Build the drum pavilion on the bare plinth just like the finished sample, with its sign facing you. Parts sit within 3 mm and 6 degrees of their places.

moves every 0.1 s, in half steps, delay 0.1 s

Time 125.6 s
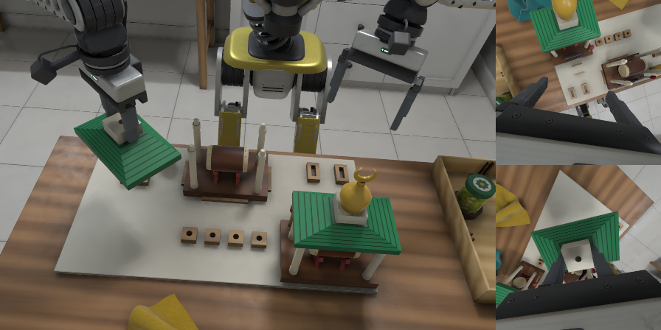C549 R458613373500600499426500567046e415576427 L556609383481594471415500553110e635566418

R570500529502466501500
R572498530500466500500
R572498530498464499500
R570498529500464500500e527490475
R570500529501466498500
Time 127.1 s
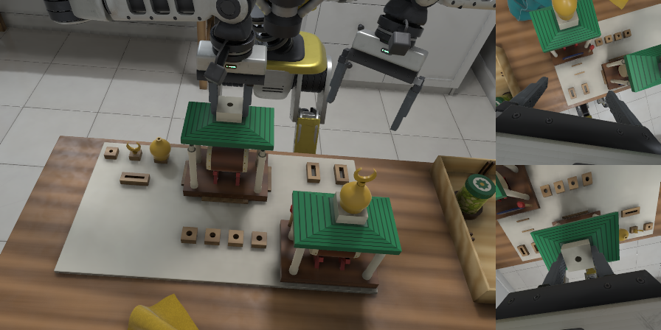C549 R498619390499600500400499504046e431577412 L556609383481594471415500553110e635567418

R498510499
hold
R500502500
hold
hold
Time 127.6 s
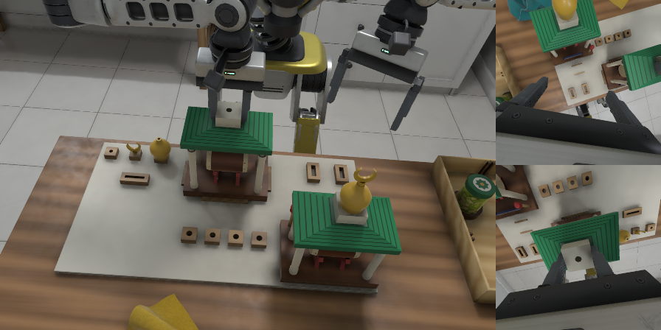C549 R498621390500600500400500504046e431578412 L556609383481594471415500553110e636567418

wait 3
R500500500
R500502500
R499506502
R500506500500498500500
R500504500
R502504501
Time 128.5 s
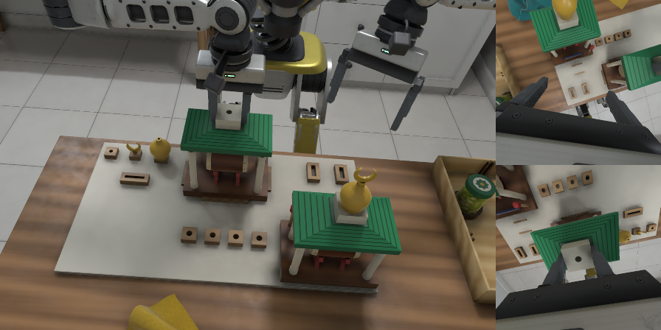C549 R498622390500600500400500503046e431578412 L556609383481594471415500553110e635567418

R502504501
R500504500
R499504502
hold
R500500500
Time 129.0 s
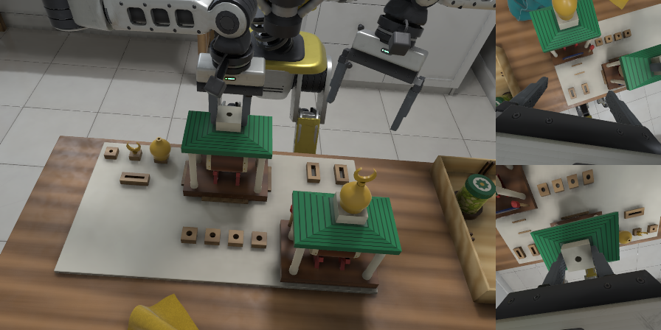C549 R498623390499600500400499503046e431579412 L556609383481594471415500553110e635567418

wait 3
R500500500
R500502500
R500504500
hold
R500502500
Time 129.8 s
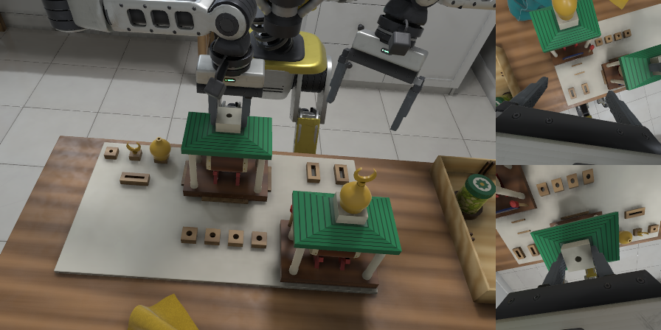C549 R498624390499600500400499503046e431580412 L556609383481594471415500553110e635567418

R500504500
R502504501
R502502501
hold
hold
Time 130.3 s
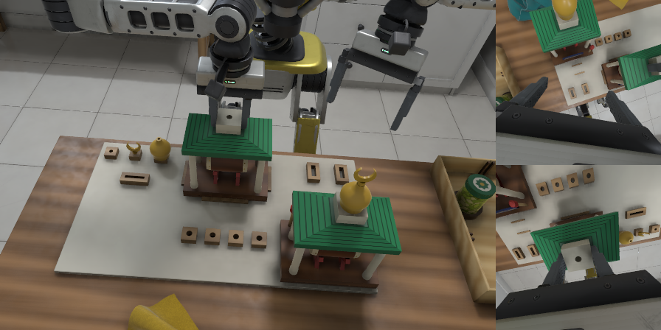C549 R499625390500600500400500503046e431580412 L556609383481594471415500553110e635567418

hold
R500504500500500500517
hold
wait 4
R500494500
R499488502
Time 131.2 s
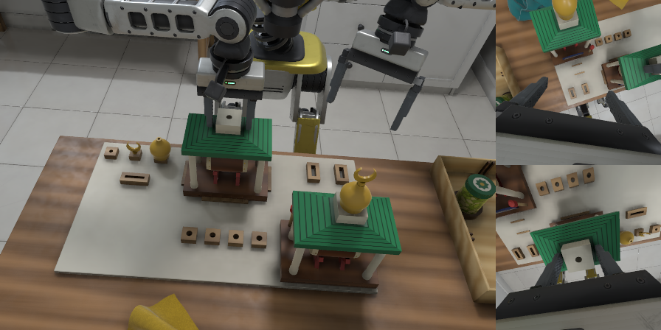C549 R499625390500600500400500503063e431580412 L556609383481594471415500553110e636567418

R500478500
R497472500500502500500
R490466502501506498500
R483464504503512500505
R474468509506518500500e481480516
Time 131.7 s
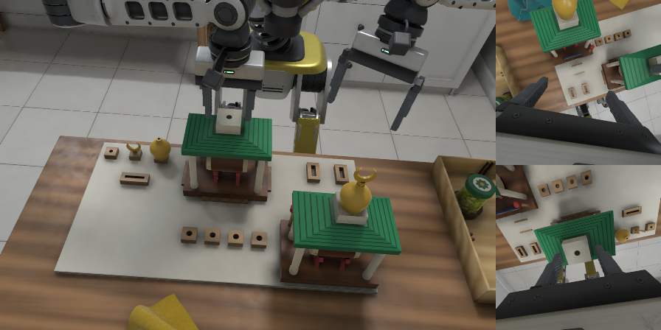C549 R497618390500600500400500507063e429576413 L556609383481594471415500553110e635567418

R464476514507524498500
R459482514507530498500
R457486513508532497500
R457494513508532497500
R456500515510532495503
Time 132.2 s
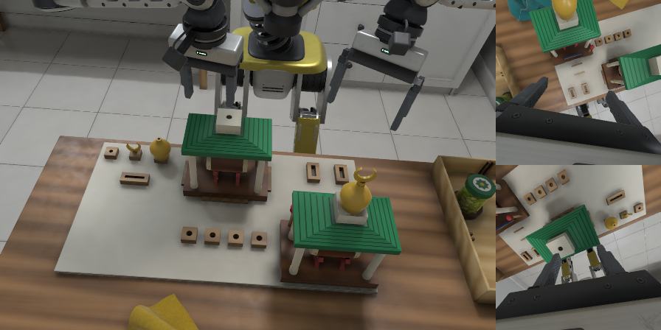C549 R487612394504600506405501532068e420575421 L556609383481594471415500553110e636567418

R456506515508534494500
R457508516507534492495
R459510514508532494500
R460510513508532494500
R459510514508532494500
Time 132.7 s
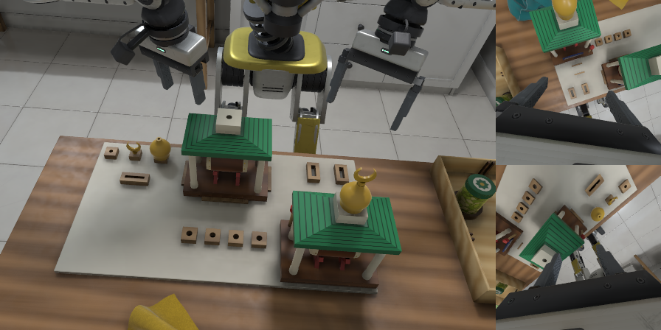C549 R475614398513599511420503560066e410579433 L556609383481594471415500553110e636567418

R459510514505532494500
R460510513505532494500
R461510511507532492500
R458510512508534494500
R457508513508534494500
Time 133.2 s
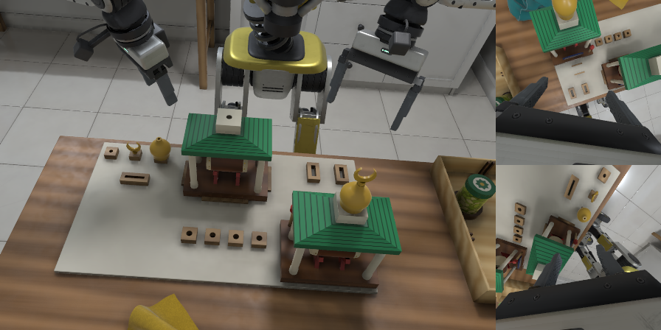C549 R464617402523597512443503582066e403581448 L556609383481594471415500553110e636567418

R457510513507532492500
R461514511507532492500
R467522508505532494500
R475536505505532494500
R486552504504532493500
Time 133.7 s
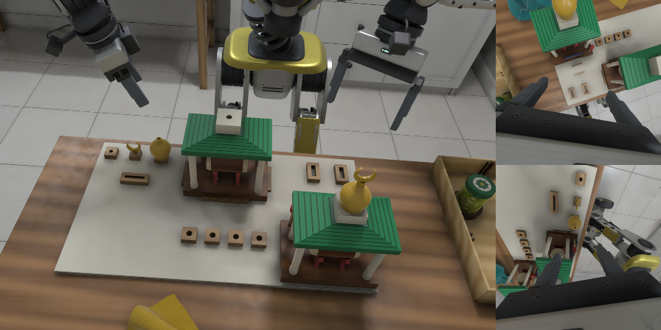C549 R453622405533594509471501596066e399583462 L556609383481594471415500553110e636567418

R496564502502532491500
R501568498501530493500
R503566497501526493500
R505558497500520494500
R507550498500514497500
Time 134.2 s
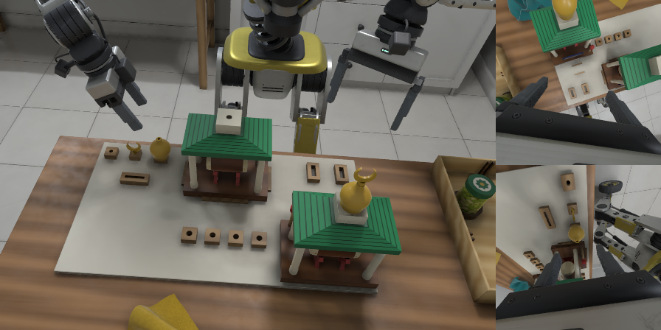C549 R453639405541591501498500600066e398585469 L556609383481594471415500553110e636567418

R510542498500508497500
R511534499
R511528499
R511524499
R507518501
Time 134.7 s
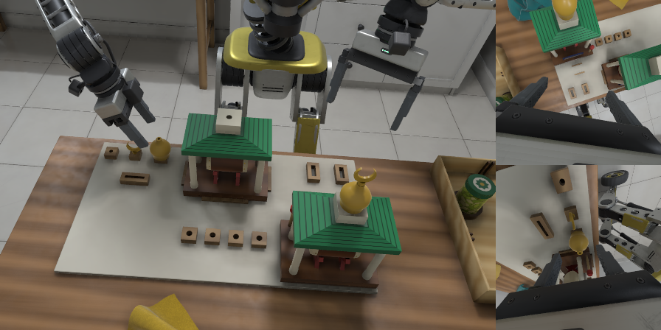C549 R456649404542591498503500600066e398586467 L556609383481594471415500553110e636567418

R504512501
hold
hold
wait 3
R503504500
R504510501500500500503
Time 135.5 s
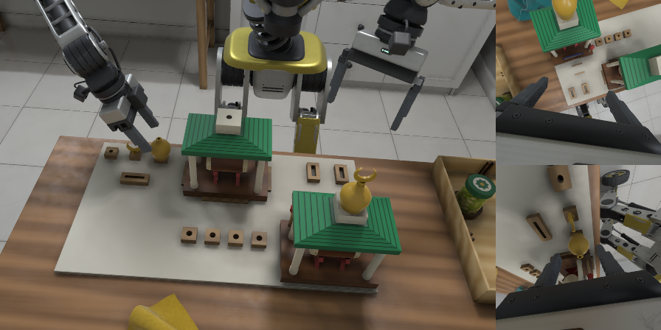C549 R456651404542591498503500600066e398586466 L556609383481594471415500553110e636567418

R507516501
R508522499500500500492
R511526499
R513526498500500500497
R513526498
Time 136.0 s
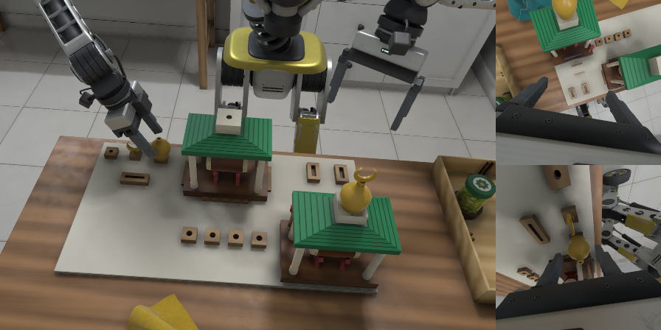C549 R459657404542591499503500600059e399588463 L556609383481594471415500553110e636567418

R510524501
R507518501
R507512501
R503506500
R500502500
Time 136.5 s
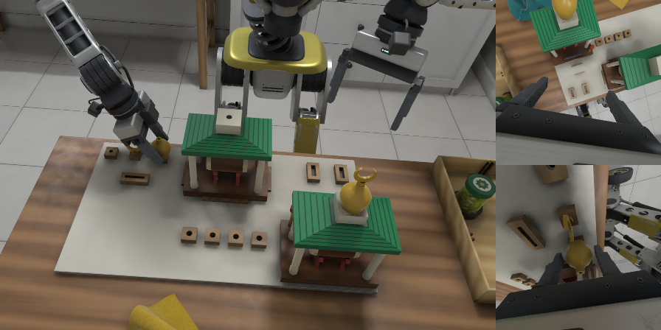C549 R461662404542591499503500600059e399590461 L556609383481594471415500553110e636567418

hold
hold
R500500500500500500460
R500500500500500500460
R500500500500500500460
R500500500500500500490
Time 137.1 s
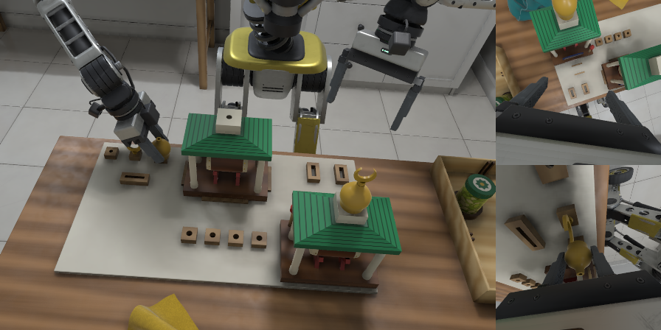C549 R461662404542591499503500600046e399590461 L556609383481594471415500553110e636567418

R500500500500500500490
R500500500500500500490
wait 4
R500496500
R500492500
R500486500
R500478500
R499468502
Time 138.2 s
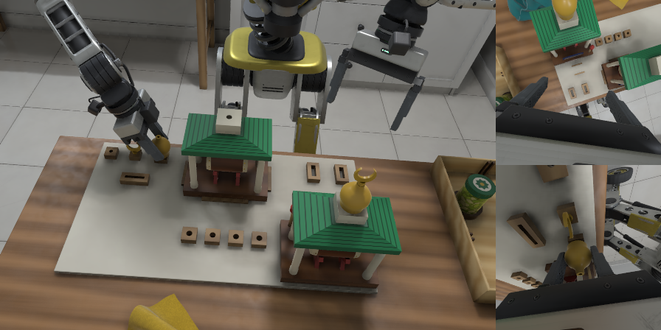C549 R461659404542591498503500600046e399589462 L556609383481594471415500553110e636567418

R499458502
R499446502
R497434500
R499424502
R499418502
